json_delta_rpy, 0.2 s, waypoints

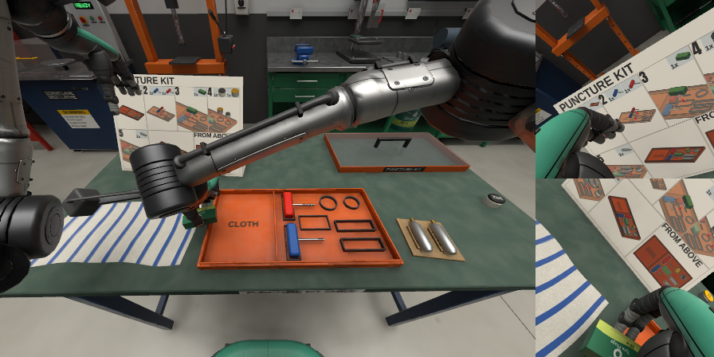R 394 151 933, 0 0 -100, 97 26 0, 28, tips 15 24 124, 24 66 126, 6 67 125, -10 43 55, -22 42 51. L 579 324 1112, 0 0 -100, -98 -17 0, 96, tips 15 12 123, 21 -106 124, 4 -106 125, -13 -107 122, -28 -104 102. Base. Head 0 34. Camera 162 0 1263, 72 0 -69, 0 -100 0

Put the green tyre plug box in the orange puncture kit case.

{"right": {"position": {"x": -1.3, "y": 0.1, "z": 0.6}, "rotation": {"roll": 0.1, "pitch": 0.1, "yaw": -0.2}, "grip": 0.14, "thumb": {"thumb_x": 4.0, "thumb_y": 30.2, "thumb_z": -10.2}, "index": {"index_x": -2.4, "index_y": -17.2, "index_z": -5.3}, "middle": {"middle_x": -0.5, "middle_y": -12.3, "middle_z": -4.6}, "ring": {"ring_x": -0.1, "ring_y": 0.3, "ring_z": -0.2}, "little": {"little_x": 0.7, "little_y": -0.8, "little_z": 0.6}}, "left": {"position": {"x": -0.9, "y": 0.0, "z": 0.9}, "rotation": {"roll": 0.1, "pitch": -0.1, "yaw": -0.3}}, "base": {"forward": 4.7, "left": -106.2, "turn_left": -8.9}, "head": {"pan": 0.0, "tilt": -0.1}}
